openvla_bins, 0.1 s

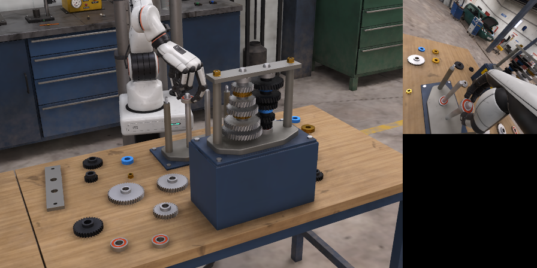R -47 -133 1821, 2 91 42, 91 16 -38, 37, tips 21 36 176, 34 94 178, 9 95 178, -14 61 80, -31 60 72. Base. Camera 1676, -2 -90 -43

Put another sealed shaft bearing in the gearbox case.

128 130 129 128 128 128 41 128 128 128 128 128 128 128 128 128 128 128 128 128 128 128 128 128 128
